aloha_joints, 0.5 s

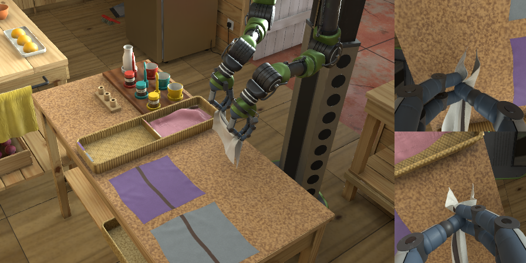R joints -57 14 84 -31 -76 -125, 404 180 182, -4 0 -100, -100 -6 4, 0, tips 0 -2 141, 12 3 144, -12 6 145. L joints 29 -17 118 19 -64 152, 392 360 182, 2 0 -100, 100 6 2, 0, tips 0 2 141, 12 -7 145, -12 -4 144. Torso joints 806. Base. Camera 904 1534 1183, -23 -75 -61, -96 26 3
[0.513, -0.295, 2.054, 0.324, -1.116, 2.648, 0.00, 0.000, 0.002, 0.141, 0.012, -0.007, 0.145, -0.012, -0.004, 0.144, -0.990, 0.249, 1.474, -0.534, -1.323, -2.184, 0.00, 0.000, -0.002, 0.141, 0.012, 0.003, 0.144, -0.012, 0.006, 0.145, 0.806, 0.000, 0.000, 0.000]

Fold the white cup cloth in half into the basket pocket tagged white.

[0.474, -0.247, 2.008, 0.402, -1.152, 2.530, 0.00, 0.000, -0.009, 0.136, 0.012, 0.006, 0.139, -0.012, 0.006, 0.139, -0.979, 0.240, 1.488, -0.549, -1.415, -2.067, 0.00, 0.000, 0.009, 0.135, 0.012, -0.007, 0.140, -0.012, -0.007, 0.139, 0.806, 0.000, 0.000, 0.000]
